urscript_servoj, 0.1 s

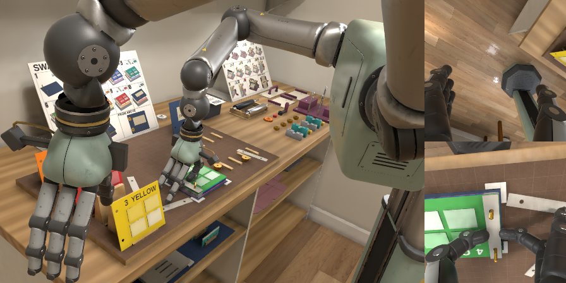R joints 93 27 -112 110 -70 -5 109, 450 -113 38, 0 -1 -100, 45 89 -2, 13, tips 0 -18 129, 23 93 137, 0 13 130, -23 94 137. L joints -25 140 13 107 -54 36 -134, 495 404 269, 0 0 -100, 0 -100 0, 126, tips 0 76 145, 23 -74 147, 0 -74 147, -23 -74 147. Torso joints 734. Base. Camera 307 786 610, 9 -90 -43, -98 -16 14
servoj([1.6148, 0.4692, -1.9600, 1.9178, -1.2231, -0.0871, 1.8943]) # right
rq_move(229) # right
set_thumb([0.000, -0.018, 0.129]) # right
set_index([0.023, 0.093, 0.137]) # right
set_middle([0.000, 0.013, 0.130]) # right
set_ring([-0.023, 0.094, 0.137]) # right
servoj([-0.4373, 2.4496, 0.2219, 1.8689, -0.9396, 0.6216, -2.3301]) # left
rq_move(0) # left
set_thumb([0.000, 0.076, 0.145]) # left
set_index([0.023, -0.074, 0.147]) # left
set_middle([0.000, -0.074, 0.147]) # left
set_ring([-0.023, -0.074, 0.147]) # left
set_torso([0.734])
set_base([0.000, 0.000, 0.0000])

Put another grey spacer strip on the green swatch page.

servoj([1.6145, 0.4684, -1.9600, 1.9177, -1.2227, -0.0886, 1.8943]) # right
rq_move(226) # right
set_thumb([0.000, -0.019, 0.129]) # right
set_index([0.023, 0.094, 0.137]) # right
set_middle([0.000, 0.014, 0.130]) # right
set_ring([-0.023, 0.095, 0.137]) # right
